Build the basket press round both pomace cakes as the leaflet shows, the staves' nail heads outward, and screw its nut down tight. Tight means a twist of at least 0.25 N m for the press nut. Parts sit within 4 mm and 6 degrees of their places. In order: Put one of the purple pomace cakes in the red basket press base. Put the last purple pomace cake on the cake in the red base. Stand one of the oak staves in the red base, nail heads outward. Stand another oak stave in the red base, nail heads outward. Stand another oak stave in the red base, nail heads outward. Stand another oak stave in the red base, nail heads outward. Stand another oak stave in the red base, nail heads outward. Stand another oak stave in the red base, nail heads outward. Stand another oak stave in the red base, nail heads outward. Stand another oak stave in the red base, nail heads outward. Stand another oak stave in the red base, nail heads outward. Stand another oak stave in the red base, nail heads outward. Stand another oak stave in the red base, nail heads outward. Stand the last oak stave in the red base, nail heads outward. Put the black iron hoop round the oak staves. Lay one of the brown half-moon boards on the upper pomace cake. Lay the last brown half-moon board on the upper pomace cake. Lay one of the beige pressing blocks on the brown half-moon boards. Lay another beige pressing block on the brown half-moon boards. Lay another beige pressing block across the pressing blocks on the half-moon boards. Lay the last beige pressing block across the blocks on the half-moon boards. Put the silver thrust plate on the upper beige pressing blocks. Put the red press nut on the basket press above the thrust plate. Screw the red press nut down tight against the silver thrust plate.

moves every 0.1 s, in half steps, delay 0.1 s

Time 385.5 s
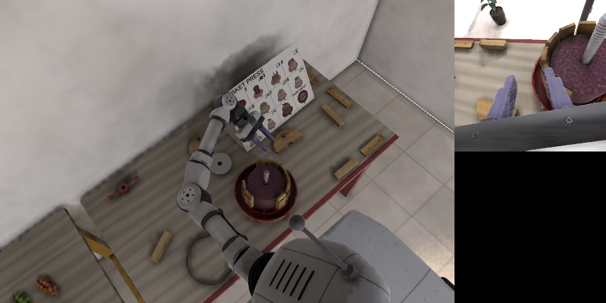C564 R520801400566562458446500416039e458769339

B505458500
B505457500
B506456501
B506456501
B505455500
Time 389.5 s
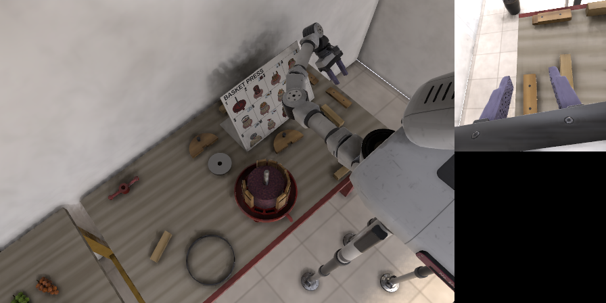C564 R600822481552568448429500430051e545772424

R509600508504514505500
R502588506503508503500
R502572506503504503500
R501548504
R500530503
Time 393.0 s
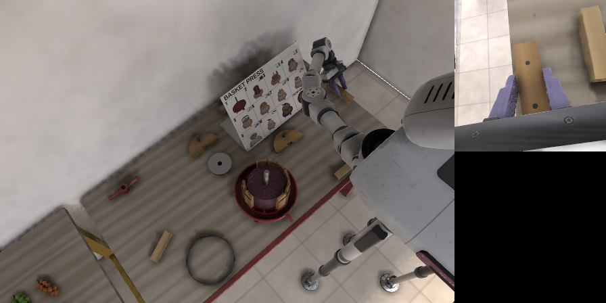C564 R605843485544577455429499430035e553778426

R487416487519472521500
R478414476520466525500
R474414467519462526500
R469418461515460529500
R463424458514460530500
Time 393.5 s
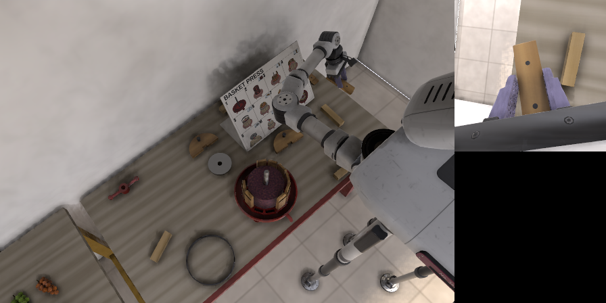C564 R599822480536591481452500412035e532768415

R458430454511458530500
R453436448507454528500
R445444442503452526500
R438452437500450523500
R434464435498450520500
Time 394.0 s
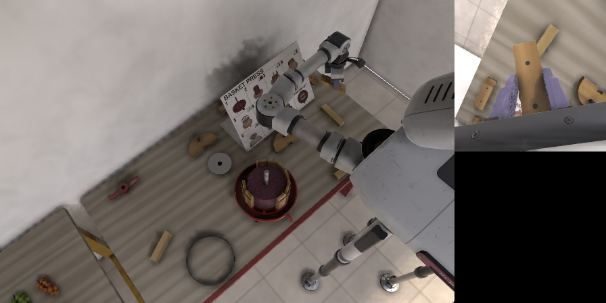C564 R584803464512599500498501400035e514746399

R432474432496448514500
R428482427496448511500
R425488427496448508500
R421494428497450505500
R418498430497450503500
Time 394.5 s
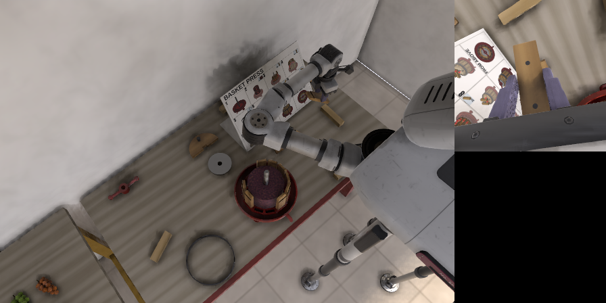C564 R564798444502600501545500411035e504738376

R417498433497448503500
R417496436497448503500
R417498436497450503500
R414500435495450504500
R414504435494450505500e503498405
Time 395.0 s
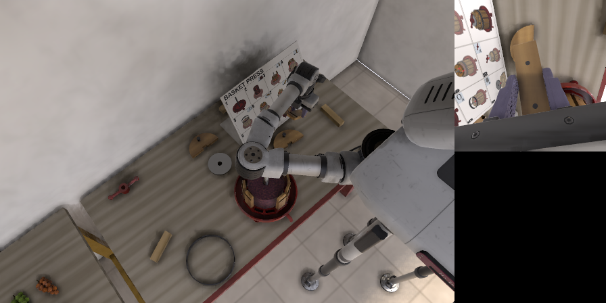C564 R541798425499600499581500442035e500736347

R414508435493448503500
R415512440490448503500
R416514444485448504500
R422520448481450505500
R424524451477450503500
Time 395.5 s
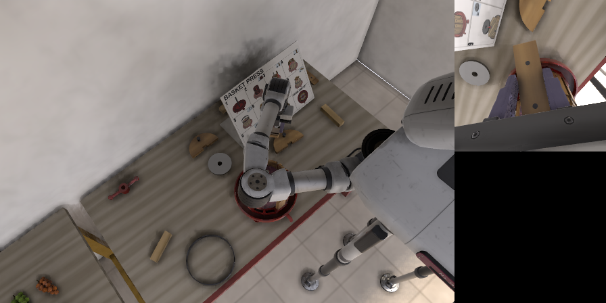C564 R518802409499599487599499487035e503735329

R428528455473450501500
R433532462470452498500
R440538467465454495500
R448542467463454489500e491504549
R458546467463456486500e492504553
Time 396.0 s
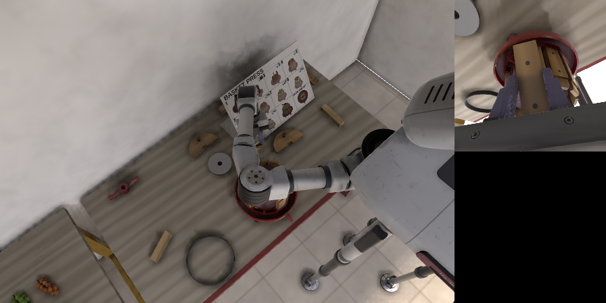C564 R501811398516590460594498533035e501735336

R464546468462458485500e493506558
R476546468466462484500e493516549
R486544467473470483500
R499536470481480487500
R508522475489490493500
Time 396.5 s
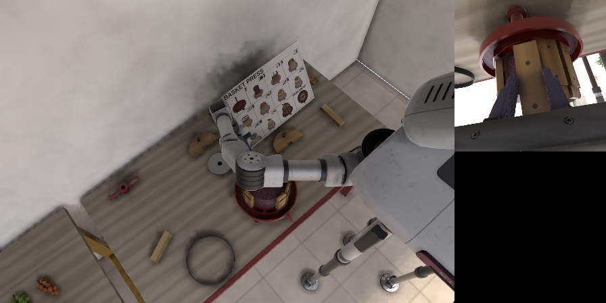C564 R496823390543572446579499562035e500742346

R509512482496496498500
R507506489
R503502495
hold
R500500500
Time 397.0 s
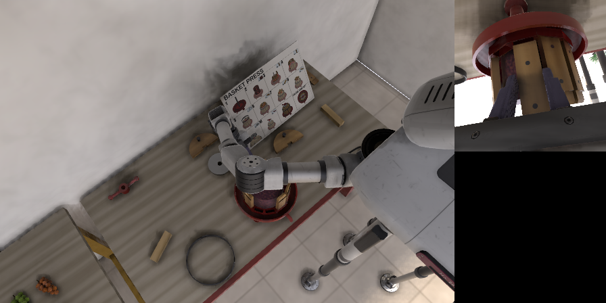C564 R497825387545571446578499563035e500743344

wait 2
R500500497
R502502493
R502502490
R502504490
R502506493
R502508496
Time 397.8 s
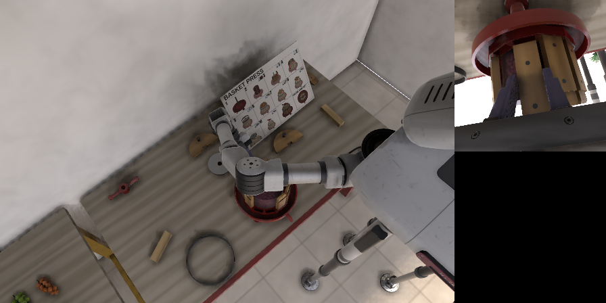C564 R498825385545571446578499563035e500743342

R502510499
R501510502
R500510503
R498510501
R500512500500498500500
